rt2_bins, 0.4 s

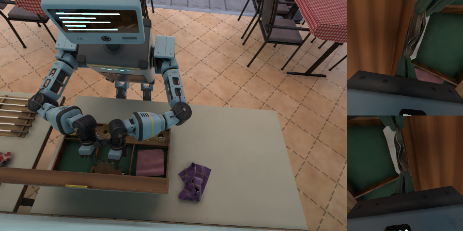R 628 -40 143, 52 7 -85, 85 0 52, 3. L 638 69 144, 52 -7 -85, -86 0 -52, 3. Base. Camera 849 292 1022, -50 3 -86, -5 100 6

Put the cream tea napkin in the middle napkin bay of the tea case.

0 111 128 115 128 121 128 252 109 128 115 128 121 128 251 128 128 128
